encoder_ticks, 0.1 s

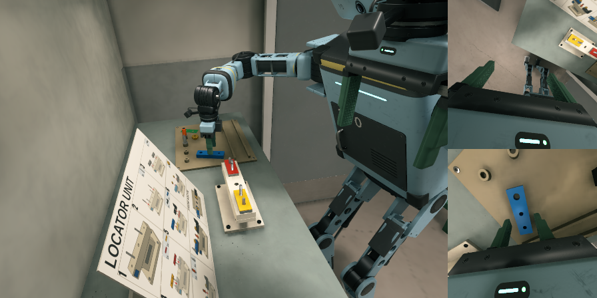R joints 106 61 -91 106 -96 84 76, 478 -332 899, 0 -1 -100, -50 -87 1, 48. L joints 149 51 -89 97 118 -115 52, 432 292 1239, 0 0 -100, 0 -100 0, 110. Torso joints 433. Base. Camera 721 501 1407, -28 -81 -51, -93 36 -5
3258,2737,1014,3253,957,3009,2910,48,3747,2626,1040,3147,3389,737,2645,110,433,0,0,2048

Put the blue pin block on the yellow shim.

3251,2736,1012,3252,952,3003,2908,48,3747,2626,1040,3147,3389,737,2645,110,433,0,0,2048
